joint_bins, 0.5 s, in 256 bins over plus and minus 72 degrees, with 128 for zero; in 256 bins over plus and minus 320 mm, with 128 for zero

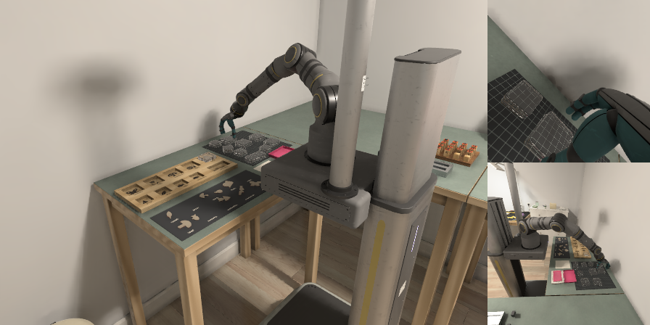R joints 36 65 30 73 -51 14 18, 643 -137 42, 2 -2 -100, 100 -4 2, 64, tips 12 1 104, 17 78 105, 3 77 105. Torso joints 594. Base. Camera -387 835 584, 62 -65 -44, -73 -69 -2

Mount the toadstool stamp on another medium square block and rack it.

126 131 125 126 128 126 130 205 128 128 128 128 128 128 128 128 128 128 128 128 128
